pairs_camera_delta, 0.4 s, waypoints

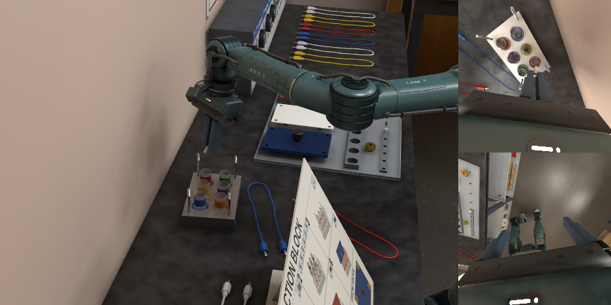R 771 -371 1701, -2 85 52, 94 -17 31, 110. L -40 -19 1479, -15 89 43, -63 -42 66, 6. Base. Camera 889, 2 -85 -52

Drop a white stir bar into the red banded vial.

R: position x=+0 y=+0 z=+0 | L: position x=-3 y=+1 z=-1 rotation rx=-0.1 ry=-0.1 rz=+0.4 grip=-3 | base forward=+0 left=+0 turn_left=+0.0
